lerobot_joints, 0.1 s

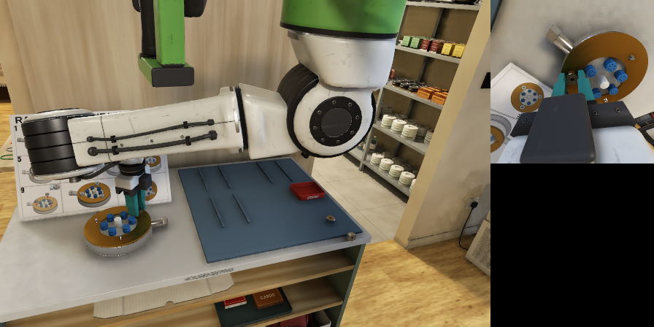R joints -70 79 109 83 -81 -69 114, 776 213 908, 1 0 -100, -76 65 -1, 24. Torso joints 532. Base. Camera -5 287 1463, 78 -41 -47, -43 -90 7
{"j1.pos": -69.8, "j2.pos": 79.1, "j3.pos": 109.3, "j4.pos": 83.0, "j5.pos": -80.9, "j6.pos": -69.5, "j7.pos": 113.5, "grip.pos": 25, "t1.pos": 532.4, "forward.pos": 0.0, "left.pos": 0.0, "turn_left.pos": 0.0}

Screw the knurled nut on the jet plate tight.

{"j1.pos": -69.8, "j2.pos": 79.0, "j3.pos": 109.5, "j4.pos": 83.0, "j5.pos": -80.8, "j6.pos": -69.3, "j7.pos": 117.5, "grip.pos": 16, "t1.pos": 532.3, "forward.pos": 0.0, "left.pos": 0.0, "turn_left.pos": 0.0}
